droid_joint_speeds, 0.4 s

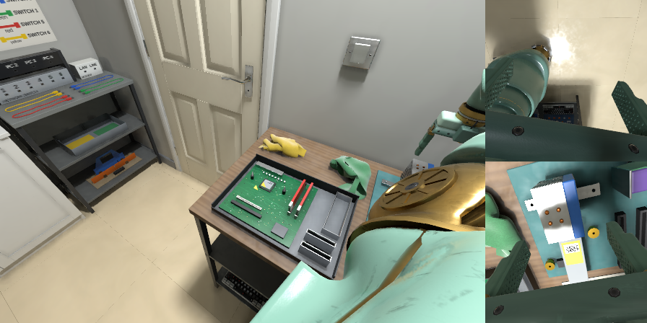R joints 36 123 -92 72 -53 66 -12, 61 -762 181, 0 0 -100, -97 -24 0, 85. L joints 53 127 -63 127 127 -80 -64, 221 519 218, 1 0 -100, 100 0 1, 110. Torso joints 345. Base. Head -43 43. Camera 124 -57 567, 53 -50 -68, -68 -73 0

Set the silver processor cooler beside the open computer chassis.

[0.05, -0.19, -0.09, -0.13, 0.04, -0.09, 0.01, 0.27, 0.00, 0.00, 0.00, 0.00, 0.00, 0.00, 0.00, 0.00, 0.000, 0.000, 0.000, 0.000, 0.00, 0.00]
